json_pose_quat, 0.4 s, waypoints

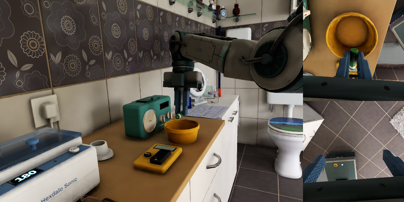R 725 -240 244, 0 0 -100, 0 -100 0, 110. L 640 355 95, -13 13 -98, -72 -69 0, 13. Camera 40 615 267, 94 -26 -20, -28 -96 -6
{"right": {"position": [0.725, -0.240, 0.244], "rotation": [0.001, 1.000, 0.000, 0.000], "gripper": 0.110}, "left": {"position": [0.640, 0.355, 0.095], "rotation": [0.035, -0.916, 0.390, 0.087], "gripper": 0.013}}

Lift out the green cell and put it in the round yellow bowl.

{"right": {"position": [0.726, -0.240, 0.244]}, "left": {"position": [0.658, 0.339, 0.089], "rotation": [0.044, -0.915, 0.390, 0.098], "gripper": 0.008}}
